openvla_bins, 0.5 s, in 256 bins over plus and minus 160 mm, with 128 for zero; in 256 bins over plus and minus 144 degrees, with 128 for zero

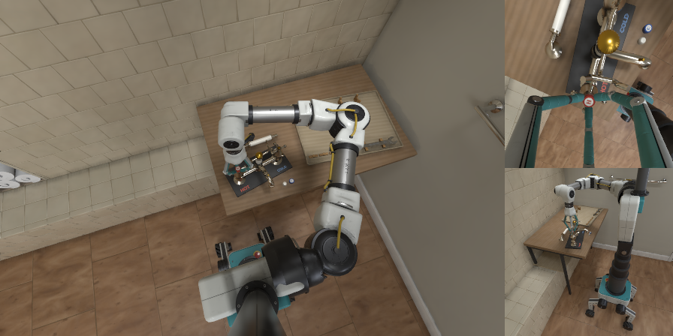R -60 4 966, 1 36 93, 25 90 -35, 18, tips 0 -16 198, 14 8 198, -12 7 198. Base. Camera 1816, 0 -36 -93

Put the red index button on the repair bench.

128 115 94 128 128 128 5 128 128 128 128 128 128 128 128 128 128 128 128
